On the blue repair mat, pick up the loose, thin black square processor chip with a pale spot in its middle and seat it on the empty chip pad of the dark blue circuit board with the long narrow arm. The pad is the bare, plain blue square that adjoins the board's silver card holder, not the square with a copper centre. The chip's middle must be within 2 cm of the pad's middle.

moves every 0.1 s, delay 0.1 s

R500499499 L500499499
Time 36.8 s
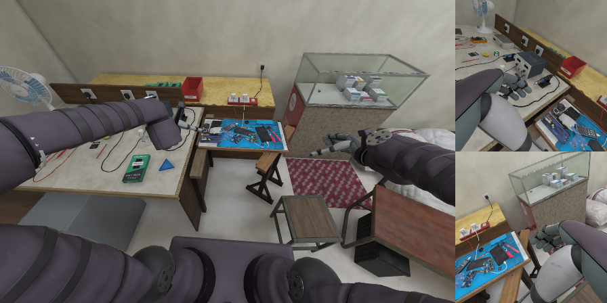C548 R592611353443564551571507570114t515476637i521609641m504609641r487610636l472611618e580537227 L458607379542564564586493450114t515524637i521391641m504391641r487390636l472389618e423535254

Rm500498500
Ri498500500m500476498r500488501l500497502
Ri496500500m501444479r501451491l498472508
Ri495500500m502435453r502430464l501433494
Ri496500500m502458448r503443438l505426459
Rm502484465r502474453l506459441
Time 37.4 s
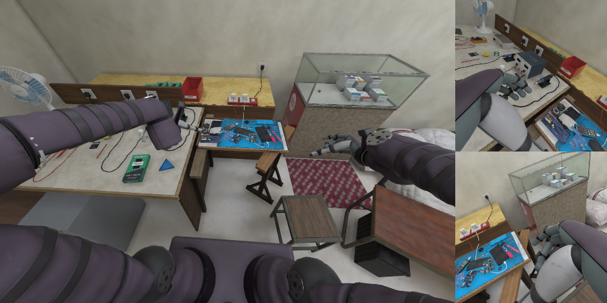C548 R592611353443564552571507570083t515475637i516609641m506538595r490536597l474540608e580537227 L458606379542564564586493450114t515524637i521391641m504391641r487390636l472389618e423535254

Rl504490458
Rm500499495r501500492l502501484
Rr500501494l501501494
hold
Re496498504
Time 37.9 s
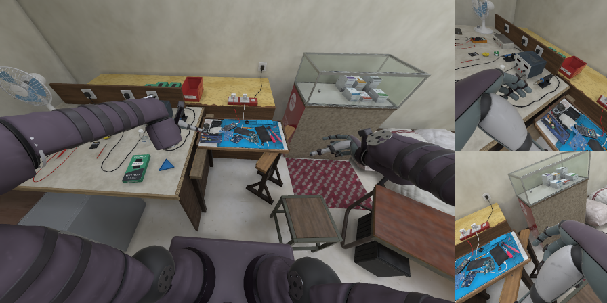C548 R592611353443564552571507570082t515475637i515609641m506535580r491532571l478531563e580537227 L458606379542564564586493450114t515524637i521391641m504391641r487390636l472389618e423535254

Re493496506
Re491495508 L499500500
Re491495508
Re490495508
Re490495508
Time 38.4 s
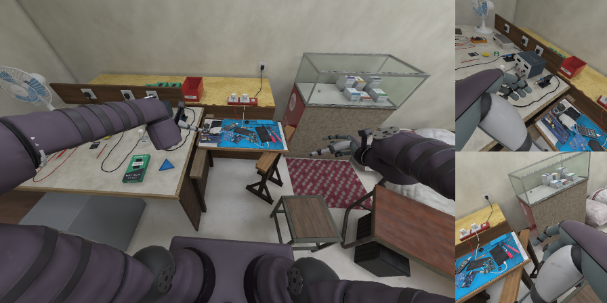C548 R592611353443564552571507570082t515475637i515609641m506535580r491532570l478532563e576536229 L458607379542564564586493450114t515524637i521391641m504391641r487390636l472389618e423535254

Re490496508
Re490496509 L500499499
Re489496509
R498501502501498498500t500510502i500488500
R496505507501495495500t500511502
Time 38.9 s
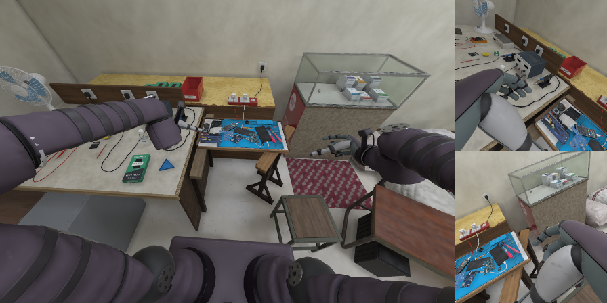C548 R592611353443564551571507570078t515477638i515606641m506535580r491532570l478532563e572534233 L458607379542564564586493450114t515524637i521391641m504391641r487390636l472389618e423535254

R493510514503490491500t500515502i500489500
R490515521504485486500i500488500
R487519527505481482500i500488499
R485522532506478479500i500488494
R483524535506476477500t500505498i500488486
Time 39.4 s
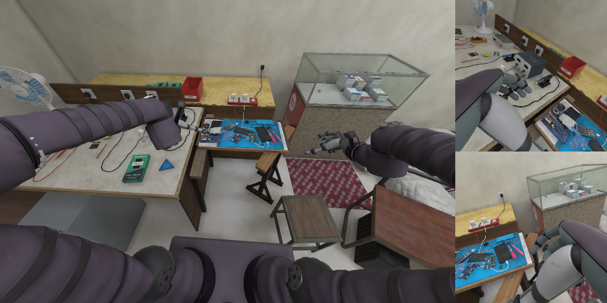C548 R588618362446573543554490583051t515493640i515584638m506535580r491532570l478532563e580535243 L458606379542564564586493450114t515524637i521391641m504391641r487390636l472389618e423535254

R483525536507474476500t500507496i500488484
R482525536507474475500t500510491i500489489
R482525536507474475500t500511485i501489496
R481525535507474475500t500511486i501489500
R481526535507474475500t499512491i500495500
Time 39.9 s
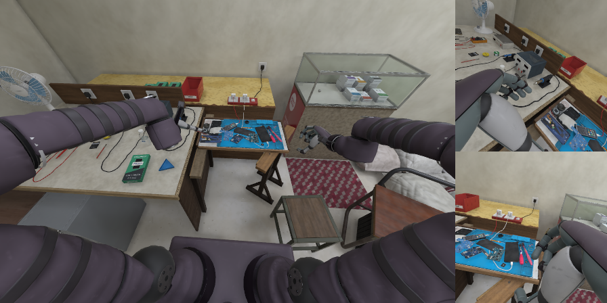C548 R581631378462587532509469595023t516511624i516563623m506535580r491532570l478532563e585538263 L458607379542564564586493450114t515524637i521391641m504391641r487390636l472389618e423535254

R481526535507474475500t500510496i500497500e507515545
R481526535507474475500t500509499i500499500
R481526534507474476500t500502499i501494498m500500499r500500498l500500499
R481526534507474476500t500499500i500499500m500500501r501500500
R481527534507474476500t501502500m500500501
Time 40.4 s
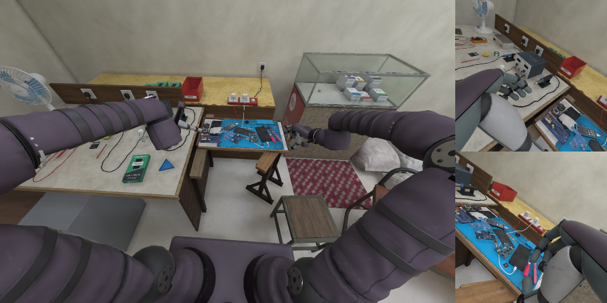C548 R575641391481594530466465588013t515519621i516559622m506535579r491532569l478532562e586545282 L458607378542564564586493450114t515524637i521391641m504391641r487390636l472389618e423535254

R481527534507474475500r500500501
R481527533507475475500t500501500i500498499
R480527533507474475500t500507498i502491496m500500497r500501497l500500498
R480528533507475476500t500502500i500500501m500501500r500500499l500500501
R480530535507474476500i499503501r500500501l500500501
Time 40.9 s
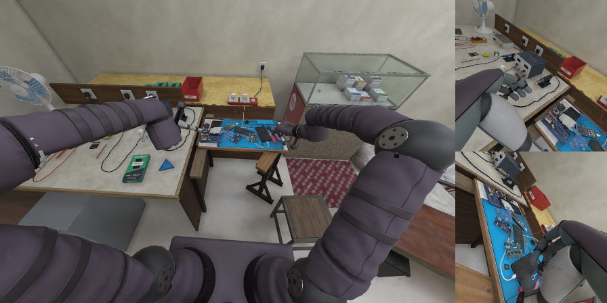C548 R568653405502594535427477564005t516526620i517556621m506535578r491533568l478532561e583554299 L458607378542564564586493450114t515524637i521391641m504391641r487390636l472389618e423535254

R480535537507476477500t500498501m500500502
R479542539506479480500
R480545538505484484500
R482543535504489489500
R486536529503492492500
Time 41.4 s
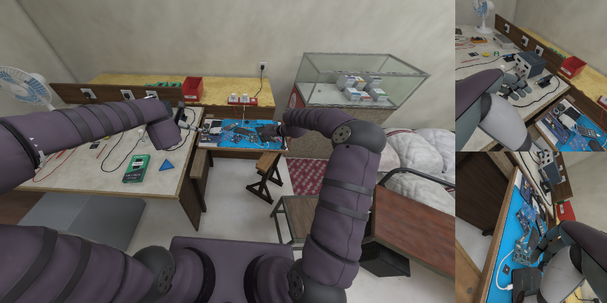C549 R564673427515588544408496540009t516524621i516561623m507535580r491532570l478532563e578571321 L461610384542564564586493450114t515524637i521391641m504391641r487390636l472389618e425538259

R489528522502495495500
R493519514501497497500
R496510507
hold
R500500500501500500500
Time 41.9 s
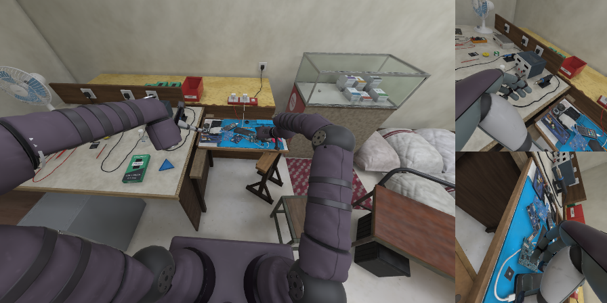C549 R561681433517587546406500535009t516524621i516561623m507535580r491532570l478532563e575579327 L461610383542564564586493450114t515524637i521391641m504391641r487390636l472389618e425538258

hold
hold
hold
R501500499
R503502498
R505503498500499500500
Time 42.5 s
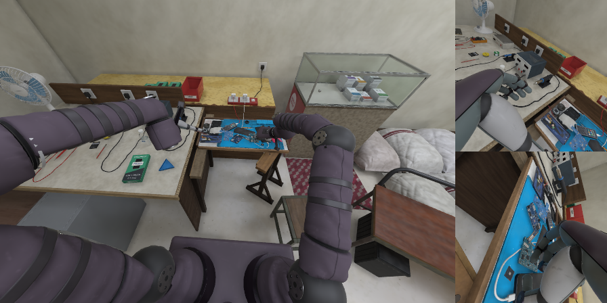C549 R561681433517587547406500535009t516524621i516561623m507535580r491532570l478532563e575579327 L461610383542564564586493450114t515524637i521391641m504391641r487390636l472389618e425538259

R505504497
R505504498
R505504497
R504505498
R503505498
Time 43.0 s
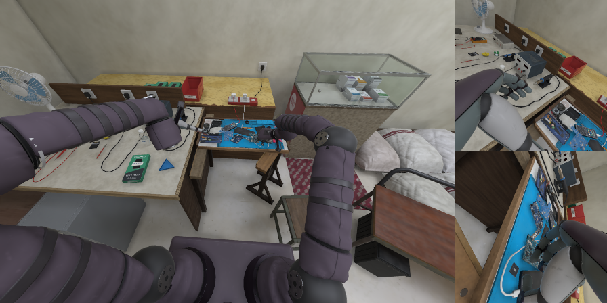C549 R563683432517587547406500534009t516524621i516561623m507535580r491532570l478532563e577581327 L461610383542564564586493450114t515524637i521391641m504391641r487390636l472389618e425538259

R501506499e498504502
R501506499
R500506499
R500506499
R500506499
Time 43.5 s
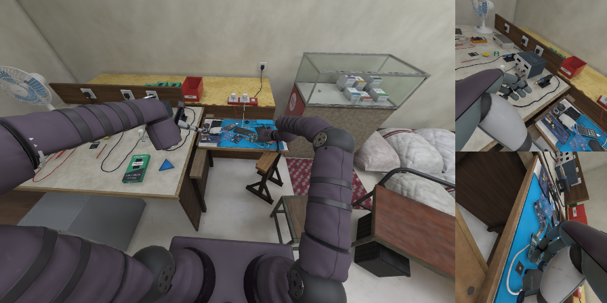C549 R563686432517587547406500534009t516524621i516561623m507535580r491532570l478532563e577582328 L461610383542564564586493450114t515524637i521391641m504391641r487390636l472389618e425538258

R500506499
R500506499
R500506499
R500506500
R500506501
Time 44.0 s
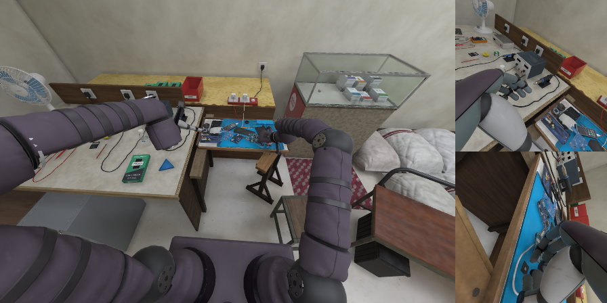C549 R563689432517587547406500534009t516524621i516561623m507535580r491532570l478532563e578584329 L461610383542564564586493450114t515524637i521391641m504391641r487390636l472389618e425538258

R500505503
R500504504
R499504504
R499504504
R499504504
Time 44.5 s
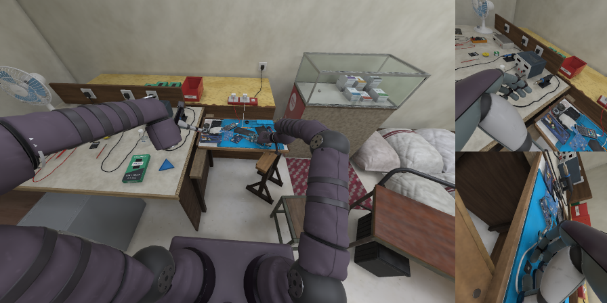C549 R563691434517587547406500534009t516524621i516561622m507535580r491532570l478532563e577587330 L461610383542564564586493450114t515524637i521391641m504391641r487390636l472389618e425538258

R500499499
R500498498
Rt500499501i500500501
hold
hold
hold
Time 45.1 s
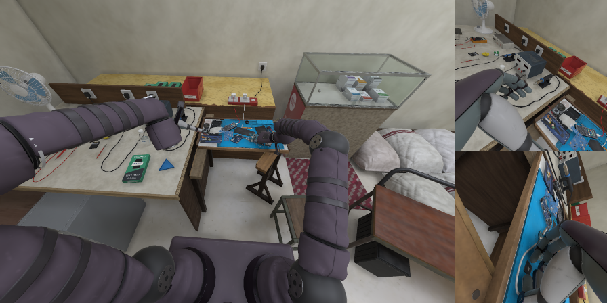C549 R563691434517587547406500534009t516523622i516561623m507535580r491532570l478532563e577587330 L461610383542564564586493450114t515524637i521391641m504391641r487390636l472389618e425538258

hold
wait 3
Rt500501500i500498500
R500499500t501505500i501495500
Ri501494500
Ri501494500
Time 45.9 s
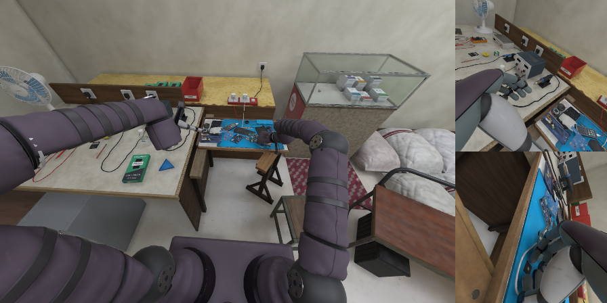C549 R563691434517587547406500534003t516527622i517557623m507535580r491532570l478532563e577587330 L461610383542564564586493450114t515524637i521391641m504391641r487390636l472389618e425538258

Rt500502500i500494500
Rt500498500i500498499
R501501500t500501498i501497497m500500497r500500497l500500498
Rt500502498i501497497m500500496r500500496l500500497
Rt500504498i500496498m500500496
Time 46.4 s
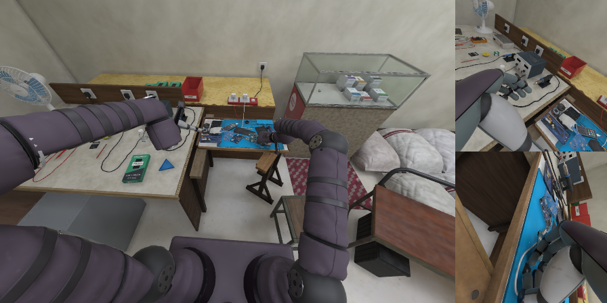C549 R563691434517587547406500534003t516526621i517555623m507535578r491532569l478532561e577587330 L461610383542564564586493450114t515524637i521391641m504391641r487390636l472389618e425538259

Rt500503499m500500496r500500496l500501497
Rm500500496l500501497
R500500499i501494498m500500496r500501497l500501497
Rm500500496r500501497l500501497
hold
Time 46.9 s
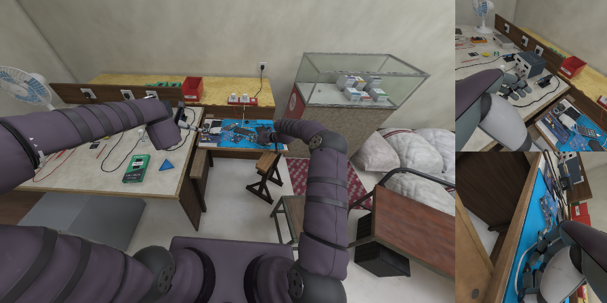C549 R563691434517587547406500534003t516527622i516555623m507535571r491533563l478533556e577587330 L461610383542564564586493450114t515524637i521391641m504391641r487390636l472389618e425538259

Rm500501498r500501497l500501498
hold
Rm500502499r500502498
R500499499
R500496499501500499500
R500492499
R499486500i501495498r500500501
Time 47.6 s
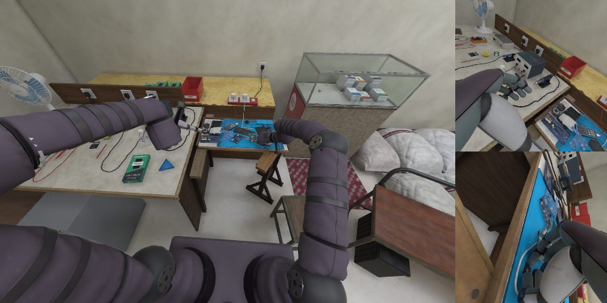C549 R563691434517587547406500534004t516527622i516555624m507537568r491536559l478534554e577586330 L461610384542564564586493450114t515524637i521391641m504391641r487390636l472389618e425538259

R496480500t500501499i501496498m500499501r500499502l500500501
R486477502m500499502r500499503
R474477504500501500500m500499503l500499502
R459482508500505500500r500499502
R447488511500510500500
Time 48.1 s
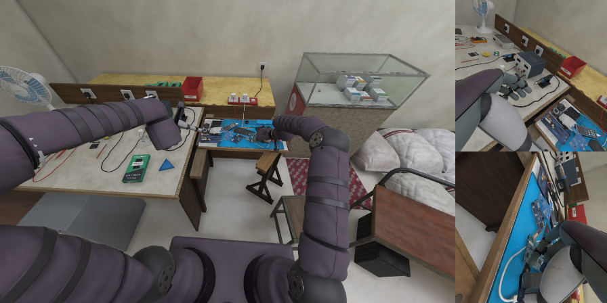C548 R556680430518586547406500534003t517527622i517555624m507536571r491535562l478533556e569578324 L458607378542564564586493450114t515524637i521391641m504391641r487390636l472389618e423535253

R440493512500514500500
R437495513500516500500
R437496512500517500500
R438498512500516499500t500502499
R444503511501513499500i501495498m500500499r500501499
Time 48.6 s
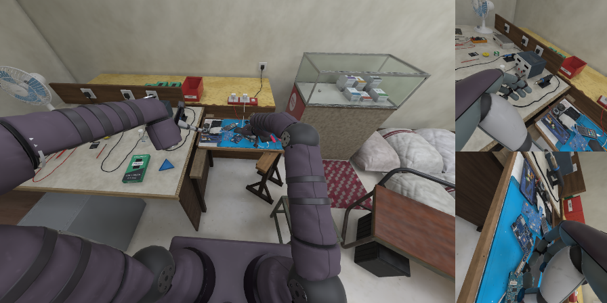C549 R535681440526587542415500553003t517527622i517555624m507536571r491534563l478533556e543581331 L461610383542564564586493450114t515524637i521391641m504391641r487390636l472389618e425538259

R453508510501509499500t500503499i501495497m500501498r500501498l500501499
R465511507r500501498l500501498
R475511504
R486507502t499501499i500496498l499500500
Rm500499501r500499501l500500501
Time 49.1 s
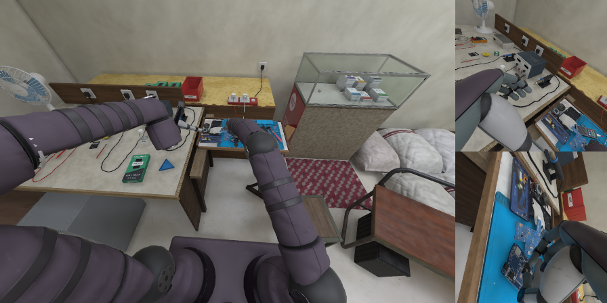C549 R517685444531587539421501561004t517527622i517555623m507537569r491535561l477534554e526589330 L461610383542564564586493450114t515524637i521391641m504391641r487390636l472389618e425538258

Rm500499502r500499502l500499502
R501500499
hold
hold
R501499499
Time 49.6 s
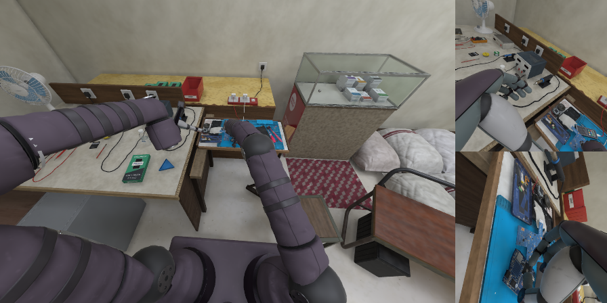C549 R517685444531586540421501561003t516527622i517554623m507536571r491534563l477533556e526590331 L461610383542564564586493450114t515524637i521391641m504391641r487390636l472389618e425538258

hold
R502497499
hold
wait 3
R500500498500499501500
R499502498500497501500
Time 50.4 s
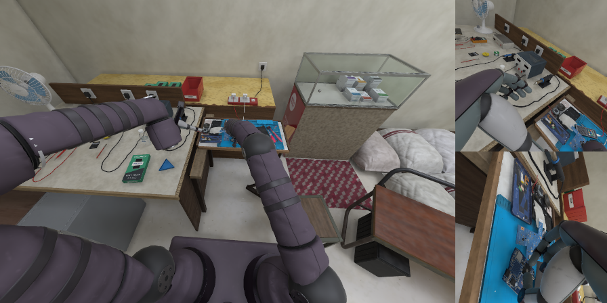C549 R517685444531586540421501561003t516527622i517554623m507536571r491534563l477533556e526589330 L461610383543564564586493450114t515524637i521391641m504391641r487390636l472389618e425538258

R499504498
R500505499
R500506499
R501507499
R501506499
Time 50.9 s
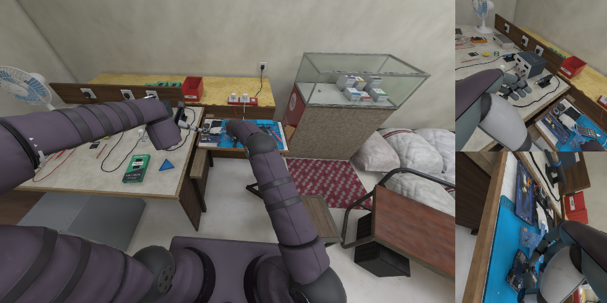C549 R517687444530587540419500559003t516527622i517554623m507536571r491534563l477533556e528590332 L461610383542564564586493450114t515524637i521391641m504391641r487390636l472389618e425538258

R501506499
R500505499
R500506499
R500506499
R500507499
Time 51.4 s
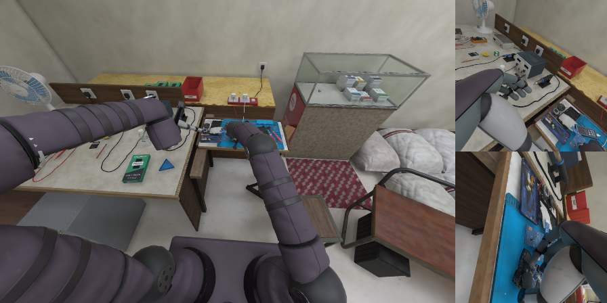C549 R517690444530587540419500559003t516527622i517554623m507536571r491534563l477533556e529591332 L461610383542564564586493450114t515524637i521391641m504391641r487390636l472389618e425538258

R501499499
hold
hold
hold
hold
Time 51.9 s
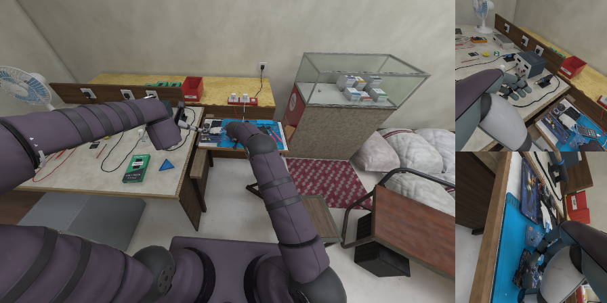C549 R517690444529587540419500559003t516526622i517554623m507536571r491534563l477533556e529591332 L461610384542564564586493450114t515524637i521391641m504391641r487390636l472389618e425538259

hold
R500499499i501498499m500500501
Rt500501500i500499500m500500501
Rt500499500i500501500m500500499
Rt499496501i499503500m500500499
Rt499496500i499504500
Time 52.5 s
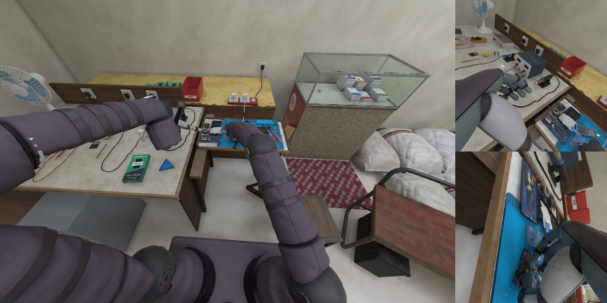C549 R517690444529587540419500559004t516526622i517555623m507536571r491534563l477533556e529591332 L461610383542564564586493450114t515524637i521391641m504391641r487390636l472389618e425538258

Rt500499500
Ri500502500
R501499499
R501498499
R501496499
R500491499
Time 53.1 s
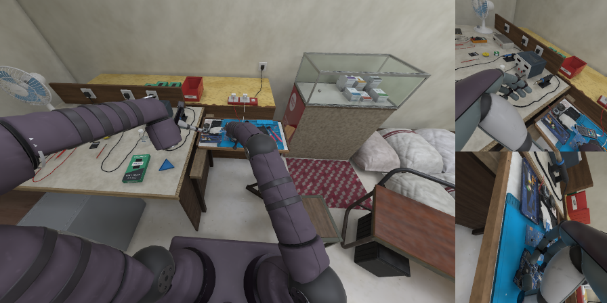C549 R517690444529587540419500559008t516524622i516559623m507536571r491534563l477533556e529591332 L461610383542564564586493450114t515524637i521391641m504391641r487390636l472389618e425538258

R500482498i500501500m500500504r500499503l500499502
R499472497t500500499m500499506r500499505l500499504
R496459493m500500506r500499505l500499505
R493449488m500500504r500499504
R489441483m500500503
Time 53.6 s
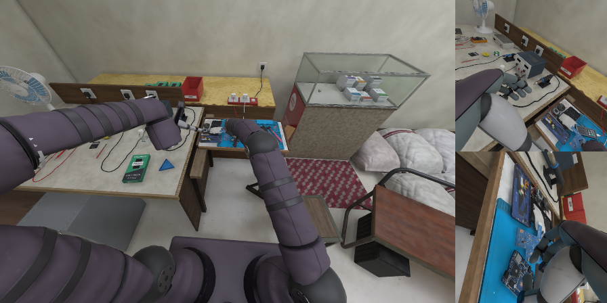C549 R516678442529587541419500559008t516524621i516560623m507535578r491533569l477532561e527583328 L461610383543564564586493450114t515524637i521391641m504391641r487390636l472389618e425538258

R488440481500500500500l500500501
R489448482
R491460486
R495475491
hold
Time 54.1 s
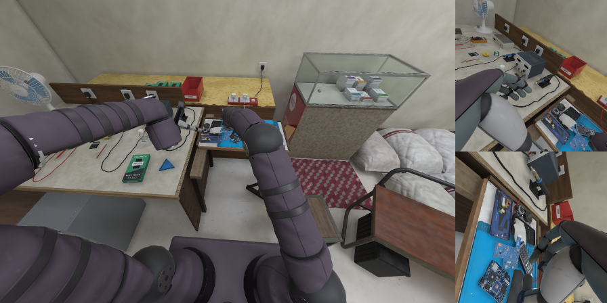C549 R511659436529587541419500559008t516524621i516560623m507535580r491532570l477532562e524570319 L461610383543564564586493450114t515524637i521391641m504391641r487390636l472389618e425538259

hold
hold
hold
hold
hold
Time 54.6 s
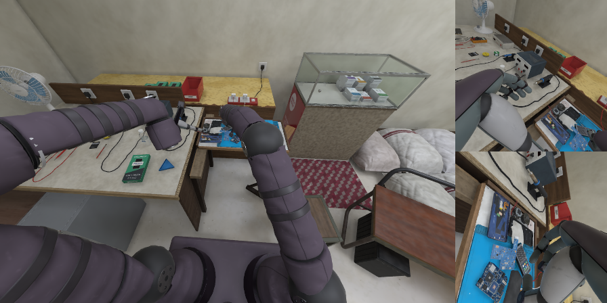C549 R511658436529587540419500559008t516524621i516560623m507535580r491532570l477532562e524570318 L461610383542564564586493450114t515524637i521391641m504391641r487390636l472389618e425538259

hold
R500499499
hold
hold
hold
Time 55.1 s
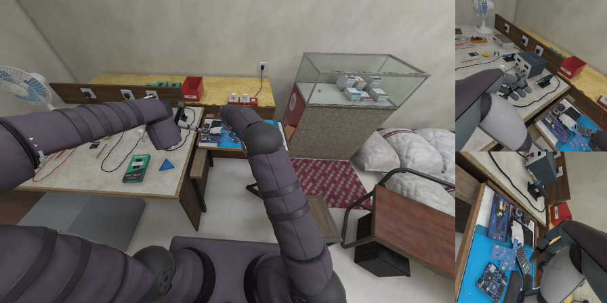C549 R511658436529587540419500559008t516524621i516560623m507535580r491532570l477532562e523570318 L461610383542564564586493450114t515524637i521391641m504391641r487390636l472389618e425538259

done
